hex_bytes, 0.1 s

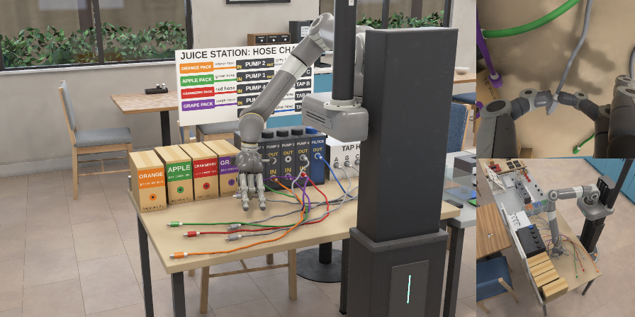R 9 675 1753, -10 99 -7, 29 -4 -96, 7, tips 0 -17 157, 30 108 170, 0 13 159, -30 106 172. Base. Camera 1508, -1 29 96, 100 2 0

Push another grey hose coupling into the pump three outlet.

84C7FE728821800892FFF800800800800800800800800800800800800800800800
